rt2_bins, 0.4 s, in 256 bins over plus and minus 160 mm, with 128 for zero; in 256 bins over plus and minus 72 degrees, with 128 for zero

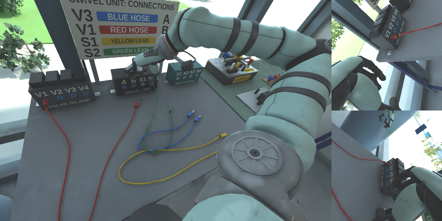R 445 -272 200, 11 1 -99, 66 75 8, 23, tips 14 15 90, 14 64 91, 5 37 62. L 623 216 130, 0 0 -100, -55 83 0, 22, tips 14 -15 91, 13 -64 92, 6 -37 62. Base. Head -44 39. Camera 172 -60 459, 40 -54 -74, -68 -72 16

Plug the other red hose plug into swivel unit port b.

0 108 129 123 127 137 138 183 128 128 128 128 128 128 128 128 128 128 128 128 128 128 128 184 128 128 128 128 128 128 128 128 128 128 128 128 128 128
